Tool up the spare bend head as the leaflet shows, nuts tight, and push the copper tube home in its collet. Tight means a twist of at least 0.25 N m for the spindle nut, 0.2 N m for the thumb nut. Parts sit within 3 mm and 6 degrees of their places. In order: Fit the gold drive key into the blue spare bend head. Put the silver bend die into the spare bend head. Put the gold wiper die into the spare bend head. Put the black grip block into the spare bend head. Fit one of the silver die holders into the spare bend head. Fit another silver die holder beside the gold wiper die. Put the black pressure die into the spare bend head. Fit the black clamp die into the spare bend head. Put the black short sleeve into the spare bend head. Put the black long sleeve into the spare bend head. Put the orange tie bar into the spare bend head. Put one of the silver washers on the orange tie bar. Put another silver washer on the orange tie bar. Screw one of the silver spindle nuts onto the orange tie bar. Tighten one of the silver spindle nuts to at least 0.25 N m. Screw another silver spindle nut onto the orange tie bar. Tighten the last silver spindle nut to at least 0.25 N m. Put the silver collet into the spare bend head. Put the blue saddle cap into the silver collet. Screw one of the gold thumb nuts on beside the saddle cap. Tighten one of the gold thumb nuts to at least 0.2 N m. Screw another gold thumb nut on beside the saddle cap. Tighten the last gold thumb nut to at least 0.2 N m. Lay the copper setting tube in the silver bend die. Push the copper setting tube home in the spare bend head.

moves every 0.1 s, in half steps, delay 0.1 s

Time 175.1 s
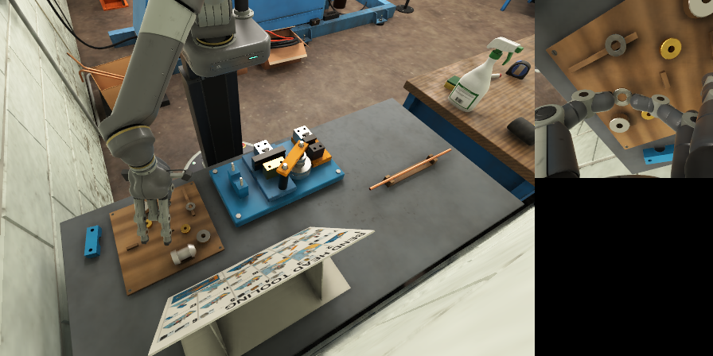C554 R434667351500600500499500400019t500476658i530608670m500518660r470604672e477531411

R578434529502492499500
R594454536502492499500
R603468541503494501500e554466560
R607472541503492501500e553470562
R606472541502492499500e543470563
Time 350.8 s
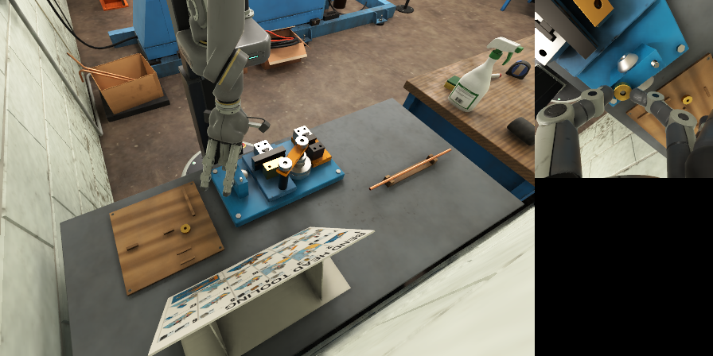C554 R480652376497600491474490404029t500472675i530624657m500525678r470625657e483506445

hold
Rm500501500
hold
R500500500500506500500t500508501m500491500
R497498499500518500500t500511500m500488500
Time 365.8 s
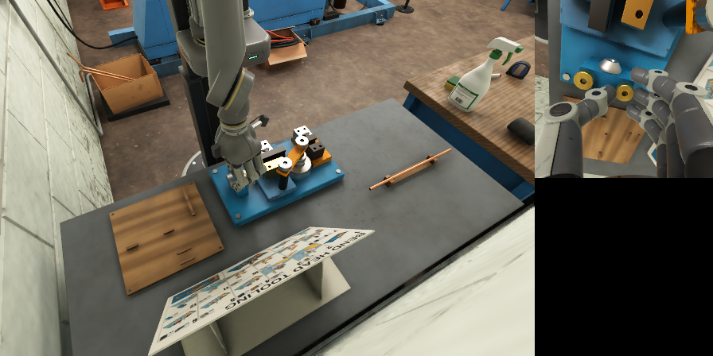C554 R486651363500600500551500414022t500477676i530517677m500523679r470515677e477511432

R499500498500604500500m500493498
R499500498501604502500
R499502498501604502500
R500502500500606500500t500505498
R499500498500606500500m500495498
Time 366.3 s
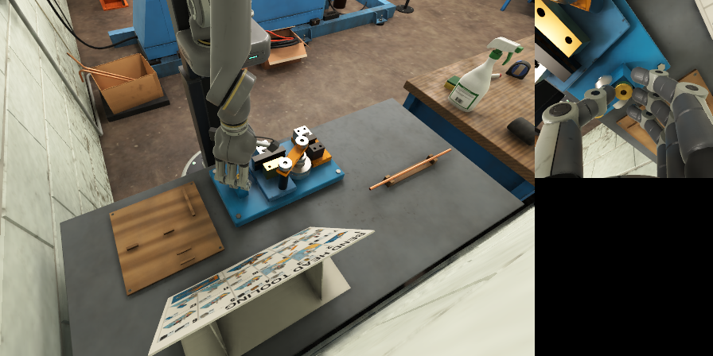C554 R486651363500600500453500412022t500476677i530518677m500521678r470516677e486513434

R499500498500604500500
R499502498500604500500t500507498i500499500e548514509
R499502498500604500500t500509497m500495498r500499499
R498500496501604502500t500510496i500498499r500498499
R496502497501606502500t500510497
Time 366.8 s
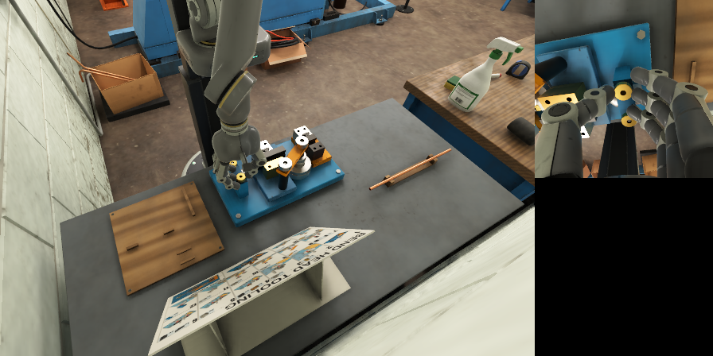C554 R486651363501600501400501493022t500476676i530517677m500521678r470515677e498517436

R495502498499604503500t500510497m500494499
R495500498498604501500t500511497i500499500m500493498r500499500
R495502498500606500500i500499500r500499500
R494502501500606500500
R494502501501600502500t500509497
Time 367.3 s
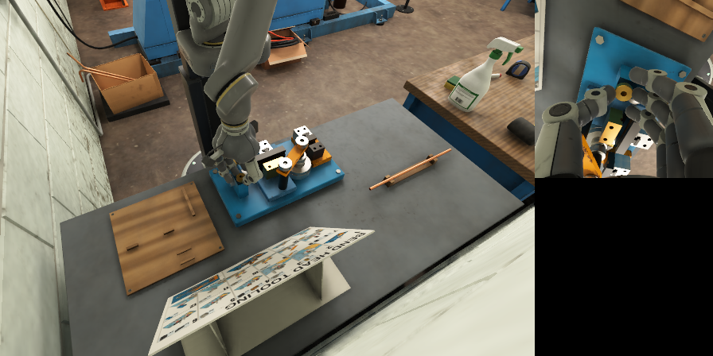C554 R486651362501600500442501582021t500477676i530515677m500521678r470514677e512524439

R494502501501582502500t500508497i500501500m500493498
R494502501500560500500t500507497m500494498r500501500
R495502503500532500500t500506498
Rm500493498
Rt500507498
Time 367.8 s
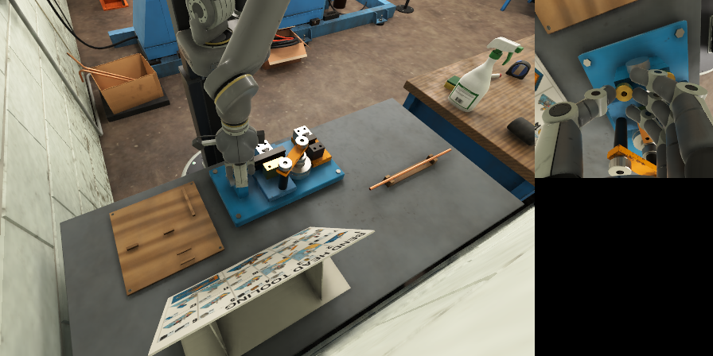C554 R486651362501600499487501599021t500477676i530516677m500522678r470515677e519529440

Rt500508498i500499500m500492498
R495502503503496501500t500506498m500494498
R495500503503484501500t500502499i500499500m500498499
R495496503500464500500t500499500i500501500m500501500r500501500
R495492503500434500500t500498500i500503500m500502500r500502500
R495488503500406500500t500497500i500505500m500503500r500504500
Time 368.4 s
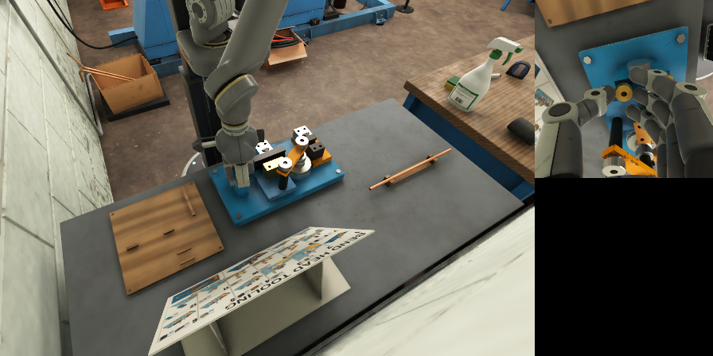C554 R486650362501600500467501594024t500475676i530516677m500523678r470515677e514525439

R498490501500396500500t500497499i500506500m500505500r500505500
R500494500500396500500t500496500i500507501m500503500r500508501
R500498500500396500500t500498500i500506501r500507501
R500500500500396500500t500499500r500506501
R500500500500396500500i500503501
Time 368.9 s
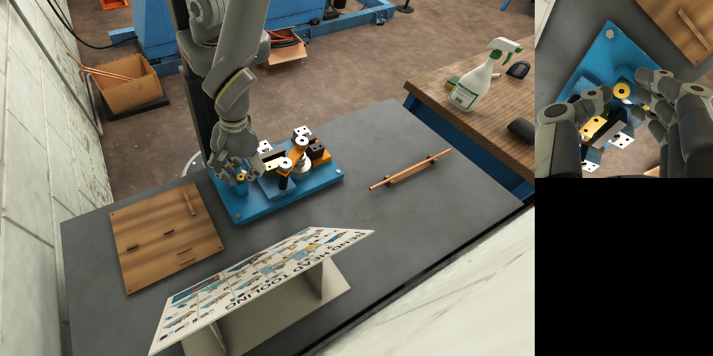C554 R486648362500600500401500513032t500471676i530525677m500527678r470525678e500517438

R499500498500396500500
R499500498500396500500
R500500500500396500500
R502500499499396498500
R500500500502396499500
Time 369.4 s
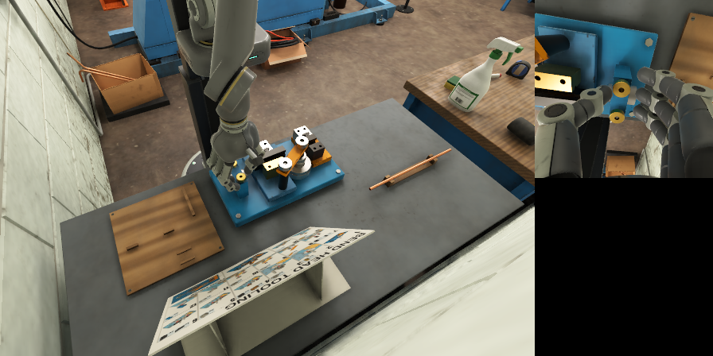C554 R486648362500600500430500429032t500471676i530526678m500527678r470526678e489513435

R500498500500398500500
R500498500500398500500
R501500502500396500500
R502500499502396499500
R500500500502396499500
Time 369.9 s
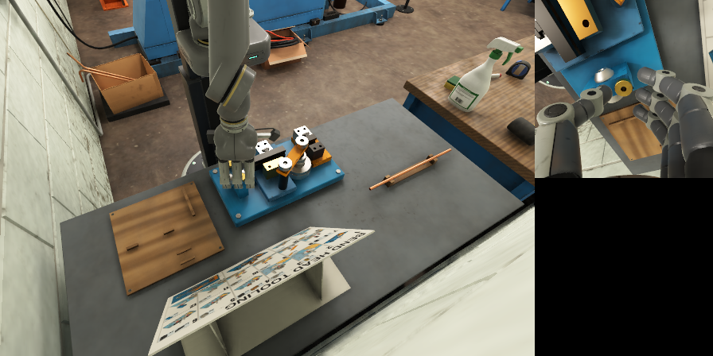C554 R486648363500600500523500403032t500471676i530526678m500527678r470526678e479511433

R500502500500396500500
R501506502499396498500
R501510502500398500500
R500512500500398500500
R500512500500400500500
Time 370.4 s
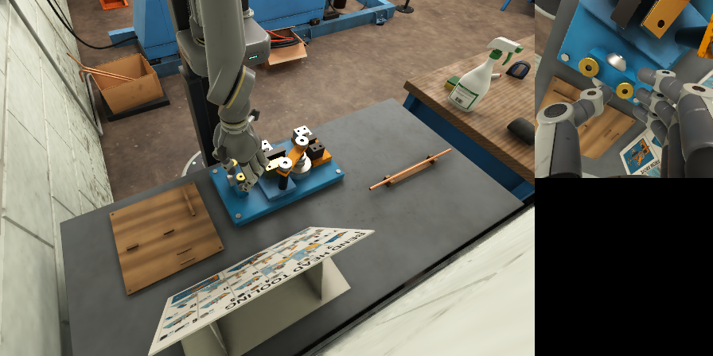C554 R486650363500600500598500478032t500471676i530526678m500527678r470526678e471511431

R500506500500418500500
R501502502500440500500
R500500500500468500500
R500500500
hold
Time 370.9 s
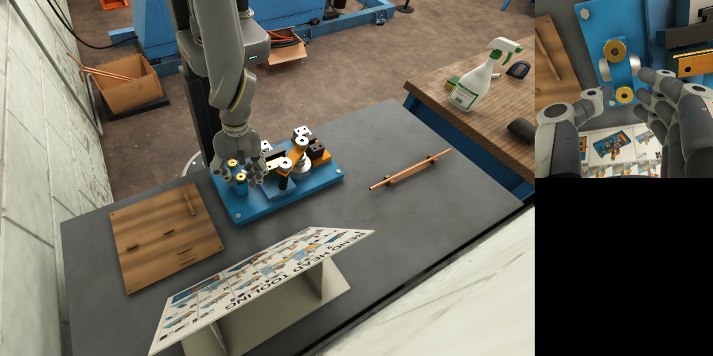C554 R485651363500600500597500526032t500471676i530526678m500527678r470526678e467512429

hold
Rt500506500i500495500m500494500r500496501
R500500500500504500500
R500500500500506500500i500494500m500494500r500495500
R500500500500506500500t500502499i500499499m500498499r500499499
R498500501500510500500t500506497i500498499m500496498r500497498
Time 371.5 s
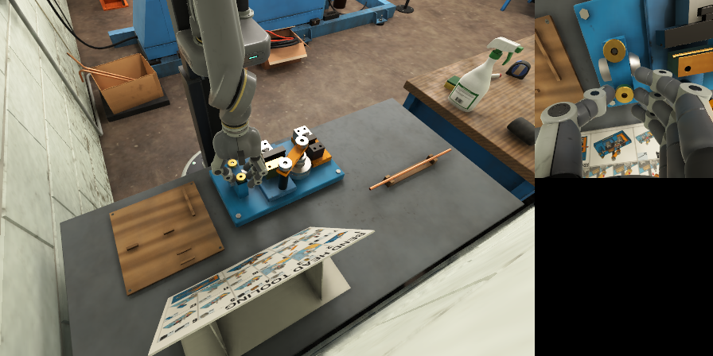C554 R486651363500600500598500522024t500476676i530521678m500523679r470522678e467512429

R498500501500518500500t500511495i500496498m500493497r500496498
R500500500500538500500r500495498
R502500499500558500500t500511496i500495499m500490497r500495499
R502498499500580500500t500511496i500497499
R501498497500600500500t500513496i500496499m500488496r500497499e536500508
